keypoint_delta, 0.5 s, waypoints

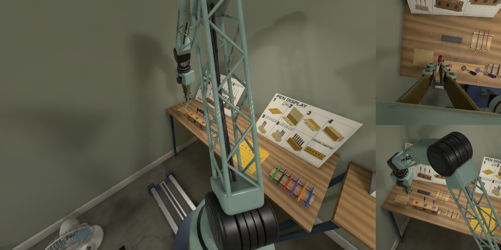R 1 524 884, 11 99 10, 63 1 -78, 8. Camera 684, 0 67 74, 100 0 0

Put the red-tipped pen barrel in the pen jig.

R469509419587456560577456572
